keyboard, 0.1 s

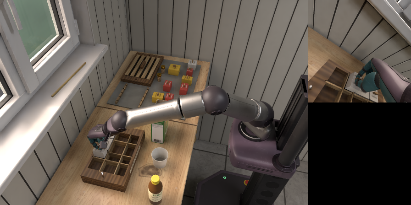R -250 938 702, -5 100 2, -94 -5 34, 0, tips 15 38 124, 16 54 126, 6 45 63, -10 43 55, -22 42 51. Base. Camera 1052, 0 69 72, 100 1 0

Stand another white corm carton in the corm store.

-
